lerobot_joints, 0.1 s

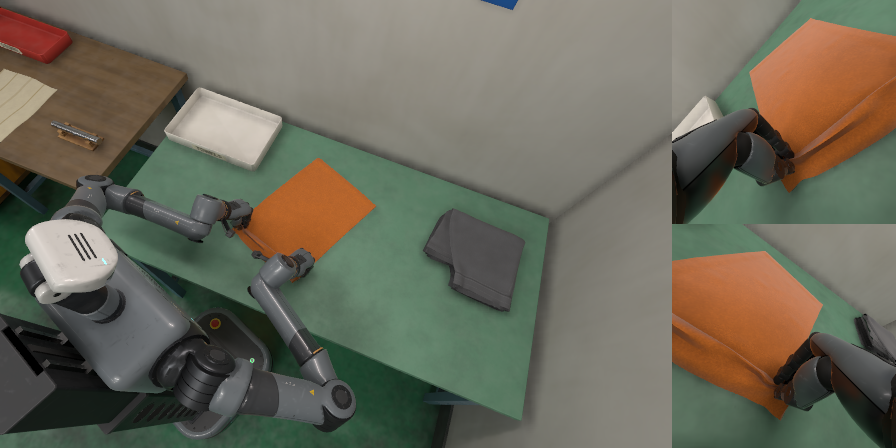R joints 32 62 -62 137 25 -82 80, 442 -118 30, -12 0 -99, 99 0 -12, 0, tips 15 35 124, 24 51 125, 6 51 125, -13 47 121. L joints 21 55 -52 137 21 -88 72, 433 125 28, -13 0 -99, -99 -1 13, 0, tips 17 -36 124, 24 -53 126, 6 -52 125, -13 -48 121. Torso joints 606. Base. Camera 178 -403 1162, 38 24 -90, 65 -75 8
{"right_j1.pos": 32.0, "right_j2.pos": 61.8, "right_j3.pos": -61.7, "right_j4.pos": 137.5, "right_j5.pos": 25.1, "right_j6.pos": -82.1, "right_j7.pos": 79.9, "right_grip.pos": 0, "right_thumb_x.pos": 14.9, "right_thumb_y.pos": 35.2, "right_thumb_z.pos": 123.7, "right_index_x.pos": 23.8, "right_index_y.pos": 51.0, "right_index_z.pos": 125.1, "right_middle_x.pos": 5.6, "right_middle_y.pos": 50.7, "right_middle_z.pos": 125.4, "right_ring_x.pos": -12.6, "right_ring_y.pos": 47.2, "right_ring_z.pos": 121.3, "left_j1.pos": 20.8, "left_j2.pos": 54.9, "left_j3.pos": -52.0, "left_j4.pos": 137.5, "left_j5.pos": 20.6, "left_j6.pos": -87.7, "left_j7.pos": 72.0, "left_grip.pos": 0, "left_thumb_x.pos": 16.6, "left_thumb_y.pos": -36.2, "left_thumb_z.pos": 123.7, "left_index_x.pos": 23.9, "left_index_y.pos": -52.6, "left_index_z.pos": 125.6, "left_middle_x.pos": 5.6, "left_middle_y.pos": -51.8, "left_middle_z.pos": 124.5, "left_ring_x.pos": -12.6, "left_ring_y.pos": -48.0, "left_ring_z.pos": 121.2, "t1.pos": 605.7, "forward.pos": 0.0, "left.pos": 0.0, "turn_left.pos": 0.0}

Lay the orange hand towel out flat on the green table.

{"right_j1.pos": 30.3, "right_j2.pos": 62.6, "right_j3.pos": -62.9, "right_j4.pos": 138.9, "right_j5.pos": 21.1, "right_j6.pos": -81.7, "right_j7.pos": 81.1, "right_grip.pos": 0, "right_thumb_x.pos": 20.6, "right_thumb_y.pos": 64.7, "right_thumb_z.pos": 110.6, "right_index_x.pos": 21.7, "right_index_y.pos": 31.2, "right_index_z.pos": 115.8, "right_middle_x.pos": 5.6, "right_middle_y.pos": 40.5, "right_middle_z.pos": 119.8, "right_ring_x.pos": -12.6, "right_ring_y.pos": 47.6, "right_ring_z.pos": 121.3, "left_j1.pos": 19.1, "left_j2.pos": 55.5, "left_j3.pos": -53.2, "left_j4.pos": 138.9, "left_j5.pos": 17.4, "left_j6.pos": -87.2, "left_j7.pos": 73.0, "left_grip.pos": 0, "left_thumb_x.pos": 20.3, "left_thumb_y.pos": -66.4, "left_thumb_z.pos": 110.3, "left_index_x.pos": 21.9, "left_index_y.pos": -31.9, "left_index_z.pos": 116.4, "left_middle_x.pos": 5.6, "left_middle_y.pos": -44.8, "left_middle_z.pos": 120.1, "left_ring_x.pos": -12.8, "left_ring_y.pos": -48.8, "left_ring_z.pos": 121.2, "t1.pos": 605.7, "forward.pos": 0.2, "left.pos": 0.0, "turn_left.pos": 0.0}
